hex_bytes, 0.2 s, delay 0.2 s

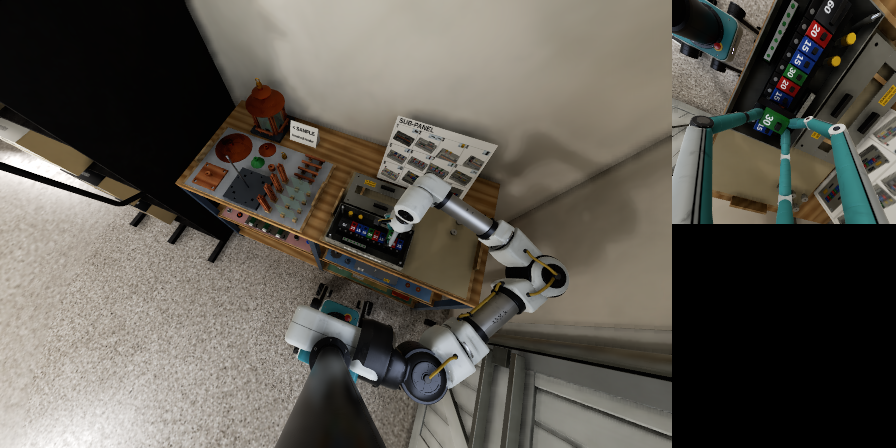R 220 834 303, 5 99 11, 38 -12 92, 30, tips 0 -41 200, 8 8 200, -8 8 201. Base. Camera 988, 0 93 37, 100 0 0

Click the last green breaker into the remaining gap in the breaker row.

80A7F7859800800800E96800800800800800800800800800800800800
